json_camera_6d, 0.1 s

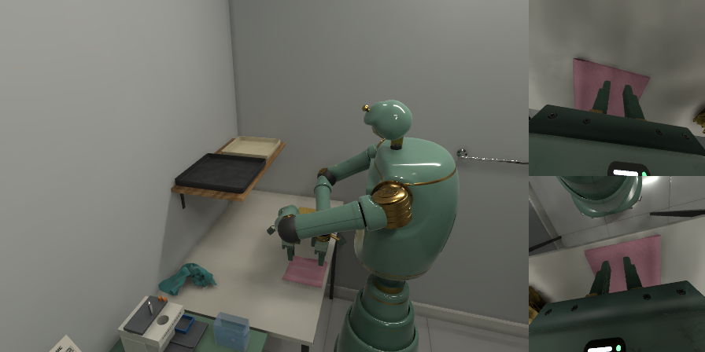R 245 364 1408, 3 90 44, -31 43 -85, 24. L 119 351 1446, 8 90 42, 30 -42 85, 24. Base. Camera 1010, -3 -90 -43
{"right": {"position": [0.245, 0.364, 1.408], "rotation": [0.949, 0.110, -0.295, -0.313, 0.426, -0.849], "gripper": 0.024}, "left": {"position": [0.119, 0.351, 1.446], "rotation": [-0.950, -0.061, 0.305, 0.301, -0.424, 0.854], "gripper": 0.024}, "base": [0.000, 0.000, 0.000]}

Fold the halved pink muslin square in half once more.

{"right": {"position": [0.237, 0.374, 1.386], "rotation": [0.949, 0.110, -0.295, -0.313, 0.426, -0.849], "gripper": 0.028}, "left": {"position": [0.110, 0.361, 1.424], "rotation": [-0.949, -0.049, 0.311, 0.301, -0.425, 0.853], "gripper": 0.028}, "base": [0.000, 0.000, 0.000]}
